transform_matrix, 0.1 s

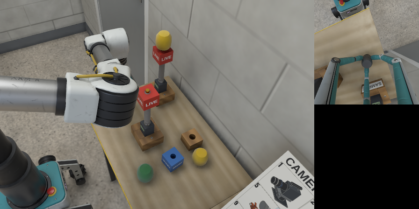R 504 30 44, 0 0 -100, 75 66 0, 28, tips 0 -20 199, 19 11 199, -18 10 199. Camera 305 -649 864, 30 56 -77, 90 -43 3
matrix: -0.658 0.753 0.001 0.504 0.753 0.658 0.000 0.030 0.000 0.001 -1.000 0.044; gripper: 0.028; thumb: 0.000 -0.020 0.199; index: 0.019 0.011 0.199; middle: -0.018 0.010 0.199

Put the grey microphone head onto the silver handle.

matrix: -0.784 0.620 0.000 0.504 0.620 0.784 0.001 0.025 0.001 0.001 -1.000 0.091; gripper: 0.013; thumb: 0.000 -0.012 0.198; index: 0.009 0.004 0.196; middle: -0.009 0.005 0.196
